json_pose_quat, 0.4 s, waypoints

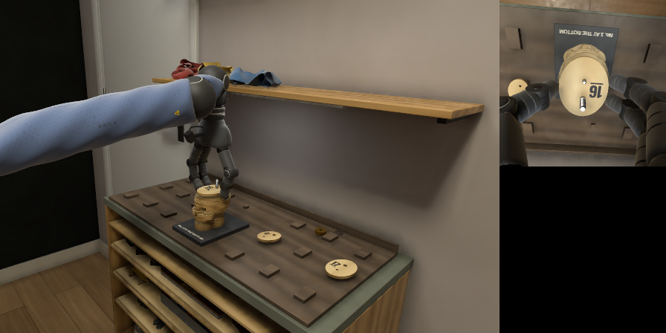R 889 -433 131, 2 -1 -100, 24 97 0, 65, tips 0 -44 177, 15 43 178, -15 43 178. Base. Camera 180 -944 441, 83 48 -28, 50 -86 4
{"arm": {"position": [0.889, -0.433, 0.131], "rotation": [0.010, 0.122, 0.992, -0.002], "gripper": 0.065, "thumb": [0.000, -0.044, 0.177], "index": [0.015, 0.043, 0.178], "middle": [-0.015, 0.043, 0.178]}, "base": [0.000, 0.000, 0.000]}

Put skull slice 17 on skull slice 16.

{"arm": {"position": [0.889, -0.433, 0.137], "gripper": 0.070, "thumb": [0.000, -0.046, 0.177], "index": [0.015, 0.045, 0.178], "middle": [-0.015, 0.045, 0.178]}}
